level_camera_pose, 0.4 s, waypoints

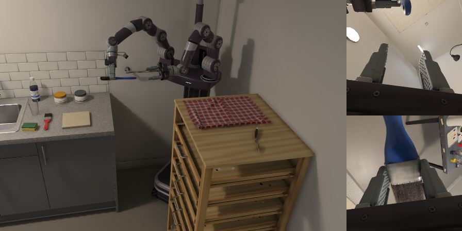R -339 857 1823, 7 81 -59, 6 -59 -80, 50. L -111 818 1816, -94 3 -35, 27 70 -66, 52. Camera 1334, 3 52 85, 100 -5 0
R415714706507581441506441420050 L472705704406503465527570434052

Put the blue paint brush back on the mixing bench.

R406731718492593463484462409043 L491704676430518431565556448052
